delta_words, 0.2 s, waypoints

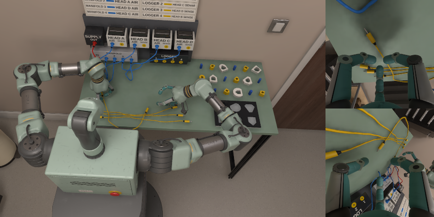R 49 1092 741, -76 64 11, -64 -77 10, 59, tips 0 -38 147, 32 19 146, -32 19 146. L -267 1131 776, 0 100 -1, 92 0 40, 19, tips 0 17 133, 15 -8 132, -15 -9 133. Base. Camera 2035, 4 85 53, 100 -5 0

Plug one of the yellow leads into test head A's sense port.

R right 0 open 1t500500500i500500500m500500500 L right 0 tipaway 0t500500500i500500500m500500499 B500500500
